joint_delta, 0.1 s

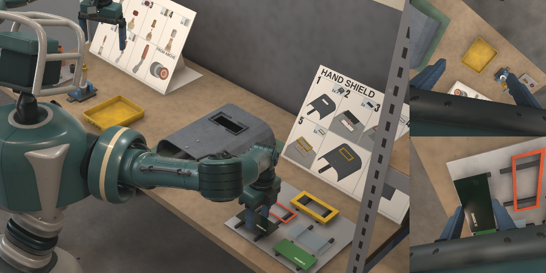R joints 41 124 -64 121 -76 62 -66, 224 -515 873, 1 0 -100, 92 -40 1, 50. L joints 136 9 -116 65 -43 97 -132, 478 49 1148, 0 0 -100, 0 100 0, 110. Torso joints 313. Base. Camera -1039 -812 2081, 76 27 -59, 35 -93 3

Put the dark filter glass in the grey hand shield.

R500502592494542577515496 L500499500499500500500500
